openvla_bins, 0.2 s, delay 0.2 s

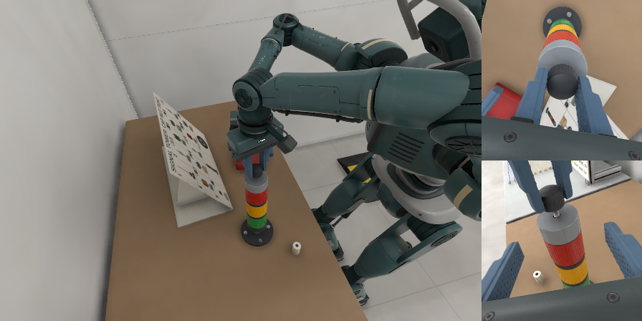R 30 -21 660, 3 90 -44, -100 4 2, 85. L 36 18 598, 6 68 73, -88 38 -29, 29. Base. Camera 757, -5 -68 -73

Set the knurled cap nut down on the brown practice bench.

128 128 128 128 128 128 197 123 130 120 131 159 161 53 128 128 128
